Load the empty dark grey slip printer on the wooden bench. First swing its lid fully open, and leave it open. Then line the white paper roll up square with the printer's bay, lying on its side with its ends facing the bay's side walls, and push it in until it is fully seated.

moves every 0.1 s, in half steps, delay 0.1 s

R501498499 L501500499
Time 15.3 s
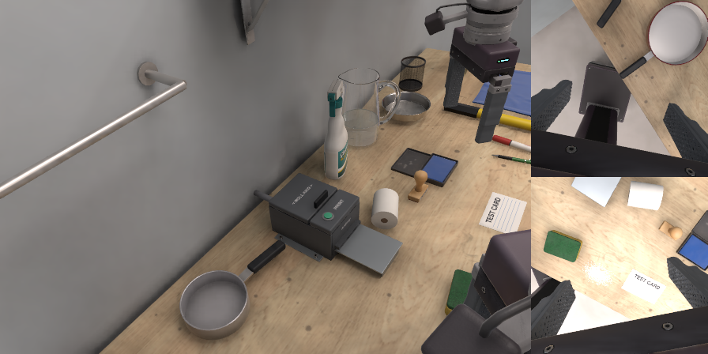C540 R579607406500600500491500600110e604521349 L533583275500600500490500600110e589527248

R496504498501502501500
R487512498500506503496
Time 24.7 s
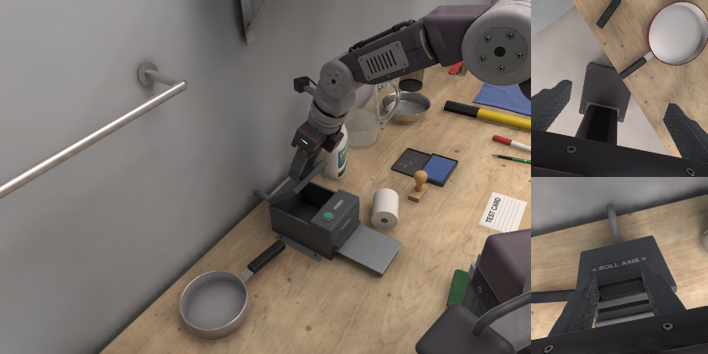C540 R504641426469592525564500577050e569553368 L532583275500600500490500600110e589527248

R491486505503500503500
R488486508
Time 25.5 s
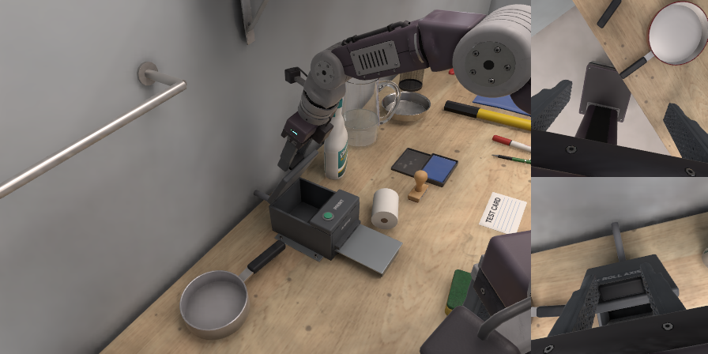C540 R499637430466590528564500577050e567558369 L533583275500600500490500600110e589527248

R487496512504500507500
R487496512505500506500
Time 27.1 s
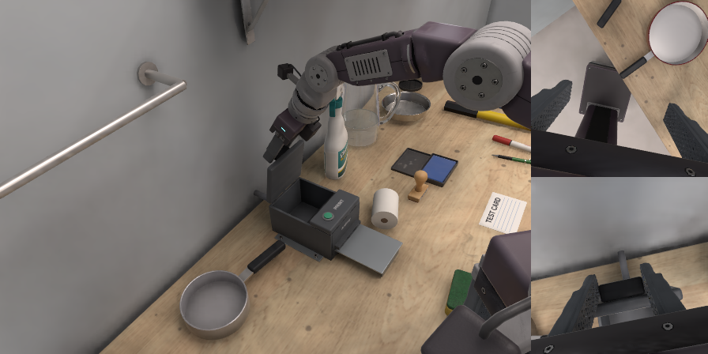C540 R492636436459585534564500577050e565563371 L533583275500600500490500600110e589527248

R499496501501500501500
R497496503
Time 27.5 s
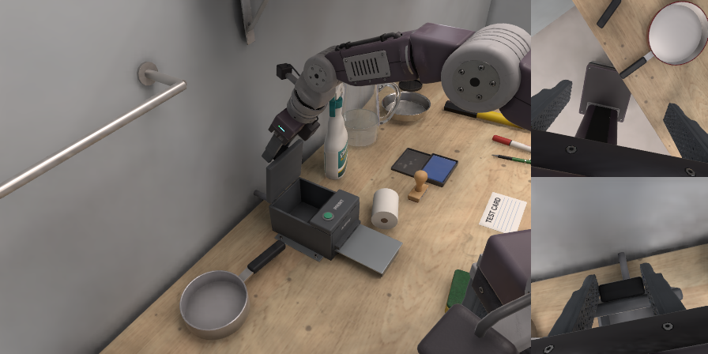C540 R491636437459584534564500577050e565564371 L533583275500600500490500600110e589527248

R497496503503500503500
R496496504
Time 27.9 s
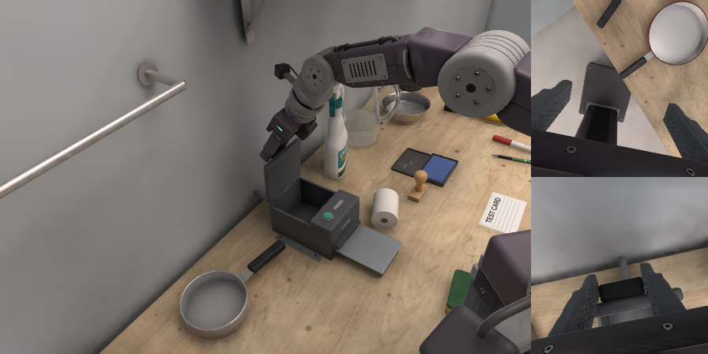C540 R489636438458584535564500577050e564567372 L533583275500600500490500600110e589527248

R497496503
R497496503
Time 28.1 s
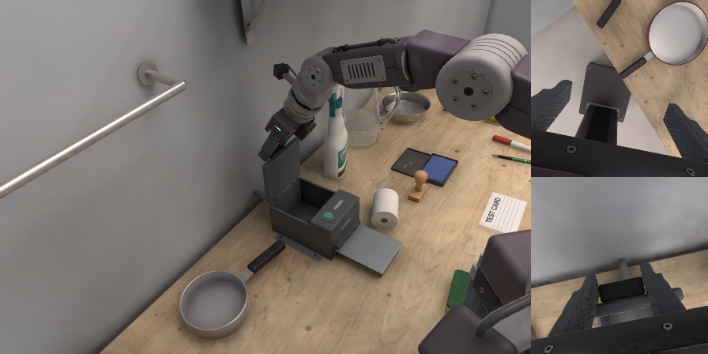C540 R489636438457583535564500577050e564567372 L533583275500600500490500600110e589527248

R497496503503500503500
R496498504
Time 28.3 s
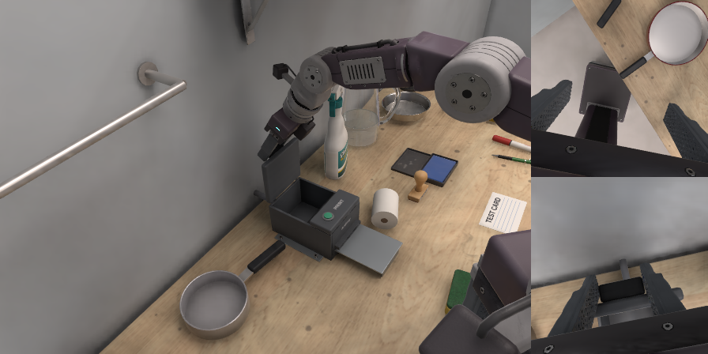C540 R488636439457583536564500577050e564568372 L533583275500600500490500600110e590527248

R496498504503500503500
R496498504503500503500
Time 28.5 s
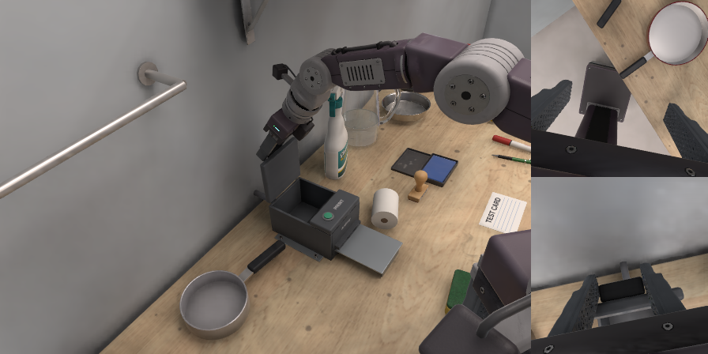C540 R487636440456582536564500577050e564569372 L533583275500600500490500600110e590527248

R496498504504500504500
R497498503
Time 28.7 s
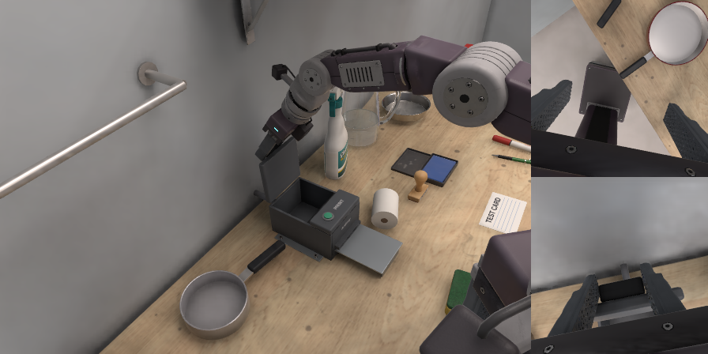C540 R487636440455581537564500577050e564569372 L533583275500600500490500600110e589527248

R497498503503500503500
R496498504503500503500
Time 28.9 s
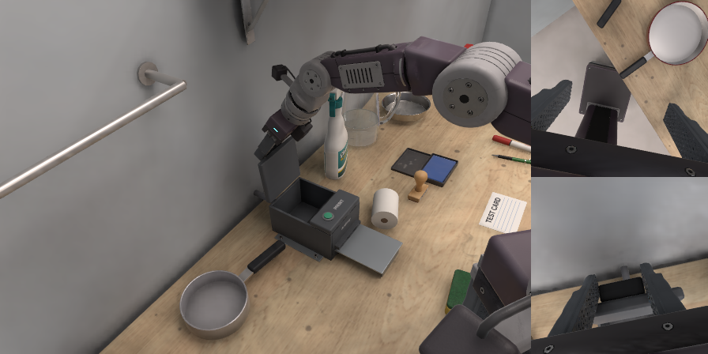C540 R486637441455581537564500577050e564570372 L533583275500600500490500600110e589527248

R496498504503500503500
R497498503504500504500
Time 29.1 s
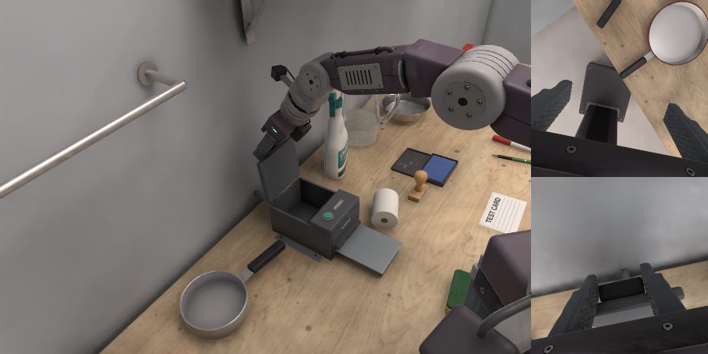C540 R486637441454580538564500577050e563571372 L533583275500600500490500600110e589527248

R496498504
R496500504504500504500
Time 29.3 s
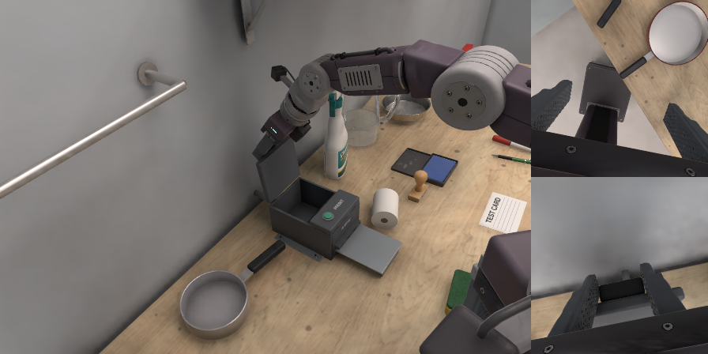C540 R485637441453580538564500577050e563571372 L533583275500600500490500600110e589527248

R496500504
R496500504503500503500
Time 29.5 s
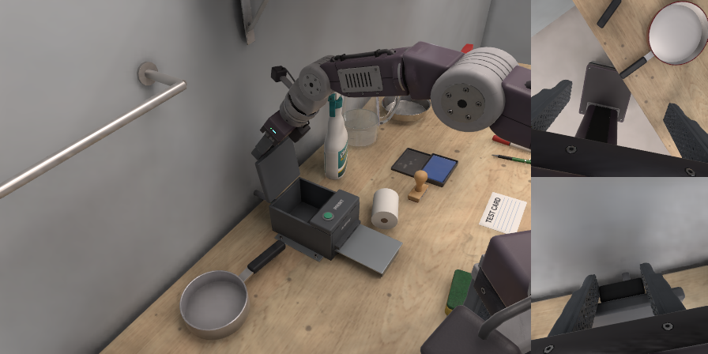C540 R484637442453579539564500577050e563572373 L533583275500600500490500600110e589527248

R494502505504500504500
R501498499500500500500
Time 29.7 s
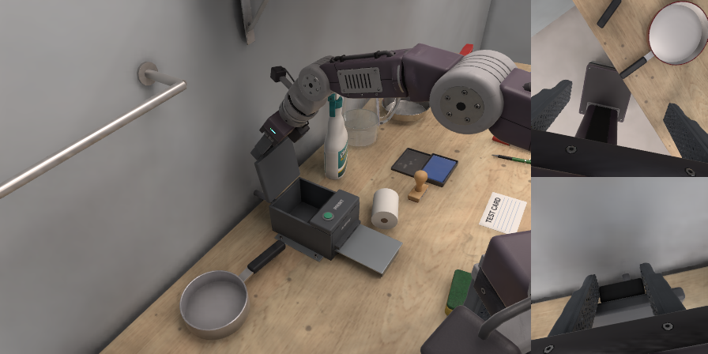C540 R484637442452578540564500577050e563572373 L533583275500600500490500600110e589527248

R501498499500500500500
hold
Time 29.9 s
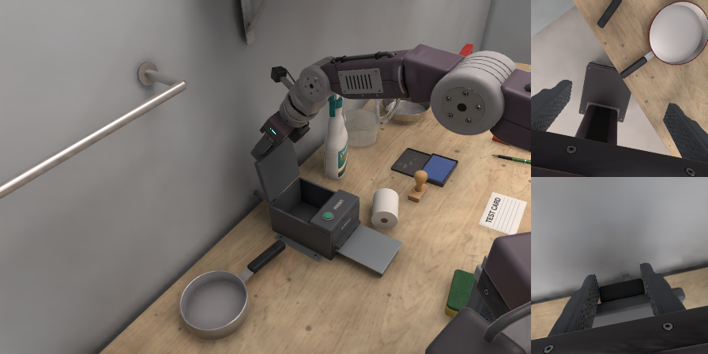C540 R484637442452579539564500577050e563572373 L533583275500600500490500600110e589527248

hold
hold
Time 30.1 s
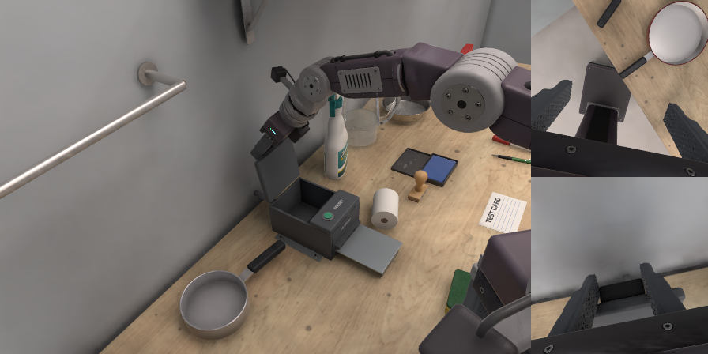C540 R484637442452578540564500577050e563572373 L533583275500600500490500600110e589527248

hold
R501498499501500501500
R501498499503500503500
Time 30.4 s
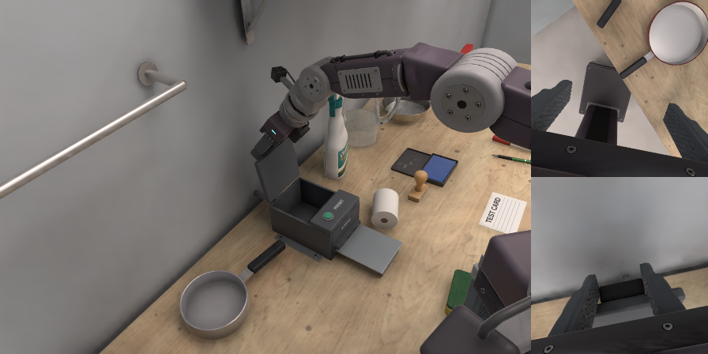C540 R484637442452578540564500577050e563571372 L533583275500600500490500600110e589527248

R500498500
R499500501
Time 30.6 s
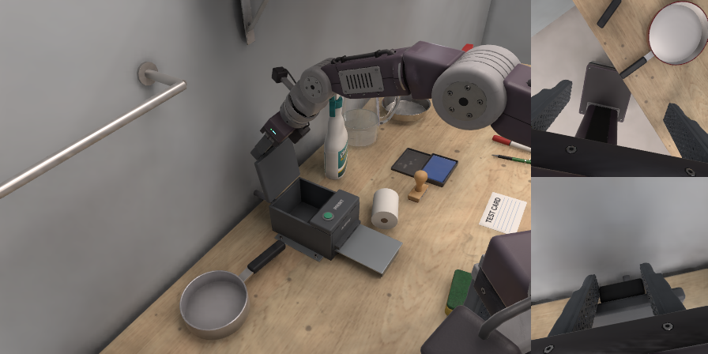C540 R484637442451578540564500577050e564571372 L533583275500600500490500600110e589527248

R499500501501500501500
R497500503
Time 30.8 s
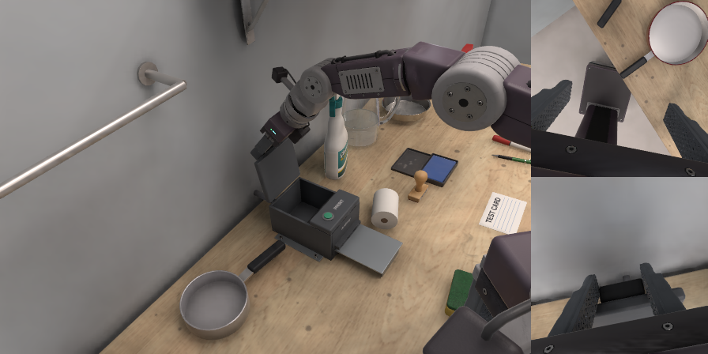C540 R484637442451577540564500577050e563571372 L533583275500600500490500600110e589527248

hold
hold
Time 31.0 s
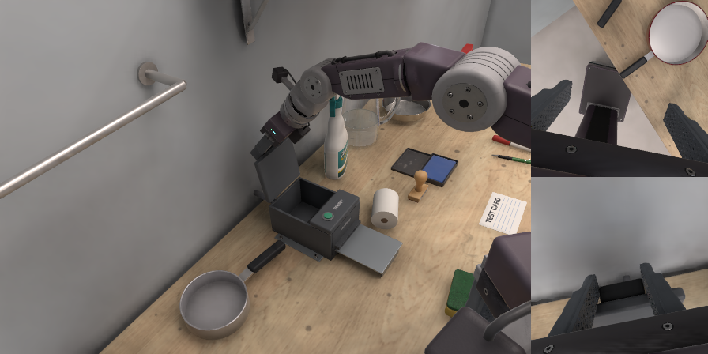C540 R484637442451577540564500577050e563572373 L533583275500600500490500600110e589527248

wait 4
R499500501501500501514
R501500499501500501518
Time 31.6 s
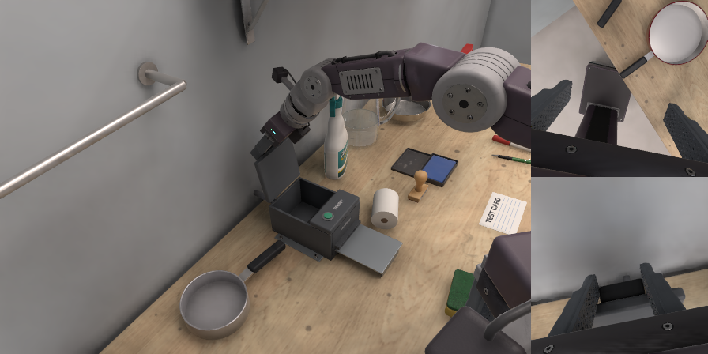C540 R484637442451577540564500577050e563571373 L533583275500600500490500600110e589527248

R503500497
hold
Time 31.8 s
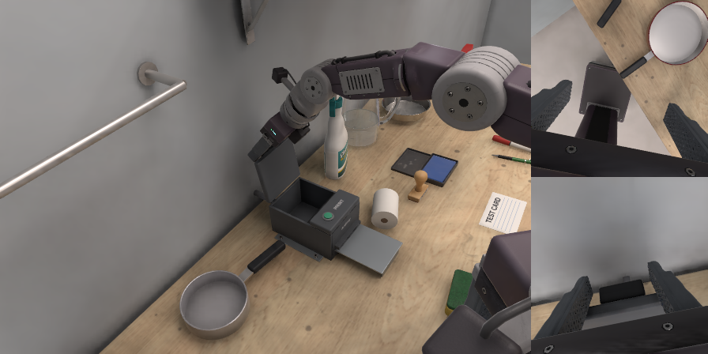C540 R484637442451577540564500577068e564570372 L532583275500600500490500600110e589527248

hold
hold
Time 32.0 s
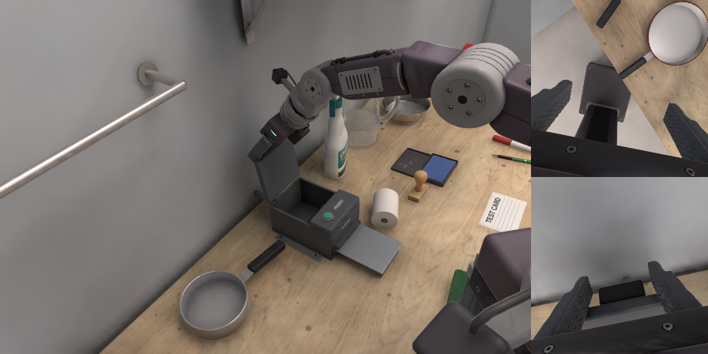C540 R484637442451577540564500577068e564570372 L532583275500600500490500600110e589527248

hold
hold
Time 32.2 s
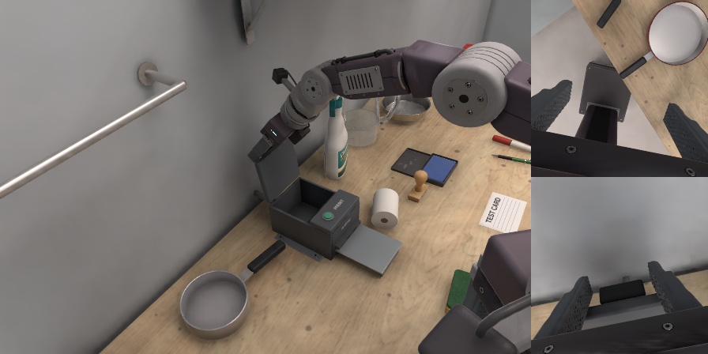C540 R484637442451577541564500577068e564570372 L533583275500600500490500600110e590527248

R503488497
R504476496500500500503
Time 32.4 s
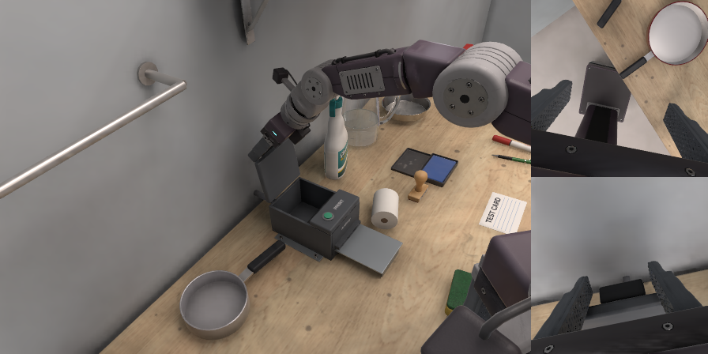C540 R484637442451577541564500577068e564569372 L533583275500600500490500600110e589527248

R509468495
R513468491
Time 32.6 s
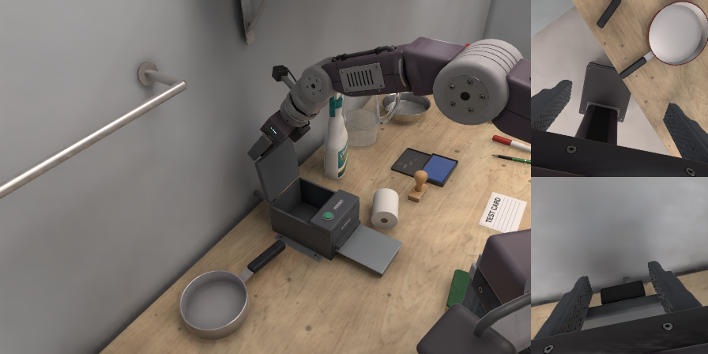C540 R484634442451577541563500577071e564567372 L533583275500600500490500600110e590527248

R519470486499500499500
R525474480496500496506
